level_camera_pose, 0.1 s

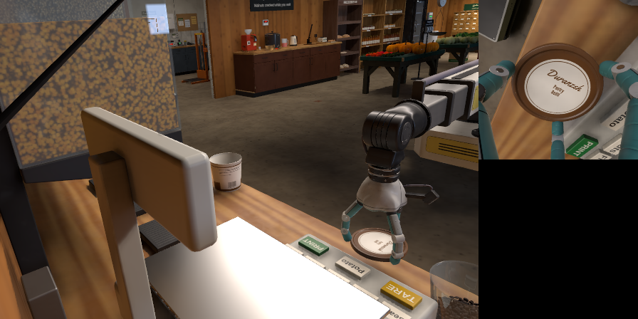R 271 452 645, 1 100 0, -78 1 -63, 110, tips 0 -66 147, 55 30 146, -53 30 147. Camera 526, -2 36 93, 100 6 0
R568613411501600500422501437110t500500500i500500500m500500500

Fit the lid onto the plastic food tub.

R568606411501600500422500437096t500521500i470482498m530484497
